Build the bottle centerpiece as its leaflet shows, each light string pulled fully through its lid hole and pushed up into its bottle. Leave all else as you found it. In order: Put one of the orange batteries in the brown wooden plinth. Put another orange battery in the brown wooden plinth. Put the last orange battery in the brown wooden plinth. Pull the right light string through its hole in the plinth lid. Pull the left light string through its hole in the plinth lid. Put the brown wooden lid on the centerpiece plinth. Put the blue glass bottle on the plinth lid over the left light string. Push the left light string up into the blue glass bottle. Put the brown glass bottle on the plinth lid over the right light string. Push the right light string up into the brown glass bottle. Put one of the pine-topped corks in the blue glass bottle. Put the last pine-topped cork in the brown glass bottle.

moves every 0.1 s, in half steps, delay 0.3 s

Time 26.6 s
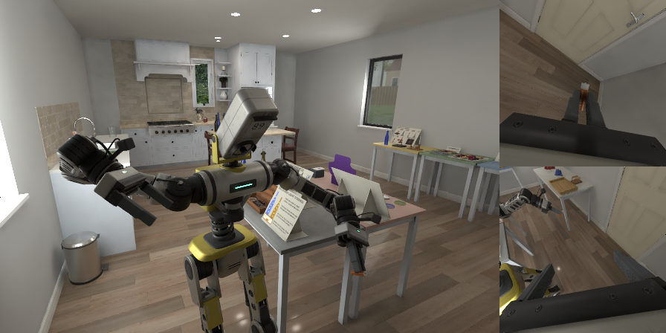C515 R443563384578561487495486401110e365555449 L571622403495561421423448464013e593616509

R503500499 B500500458
B500500470
L502500501 B500500482
B499500493
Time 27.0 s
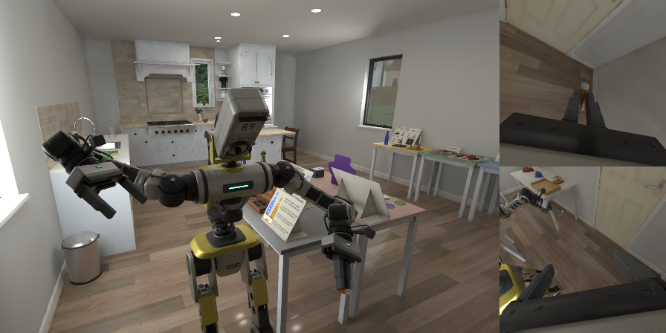C515 R425563390575561475479486403110e359555467 L554622388482561423418448477013e594616490

R503500499 L503500503 B496500499
L501500503500498500500 B490500501
B483500500
B475500500
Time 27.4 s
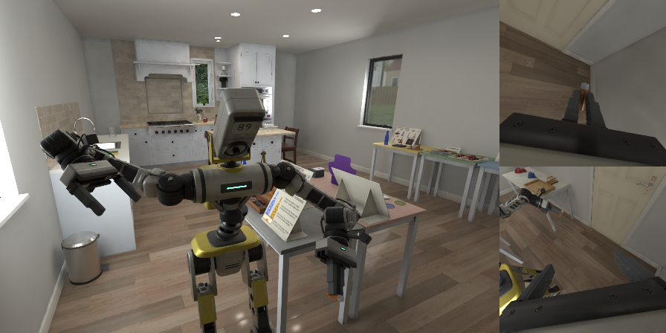C515 R422563392574561472476486404110e358554471 L551622386480561424417447480013e594616486

B469500500
B463500500
B458500500
B452500500
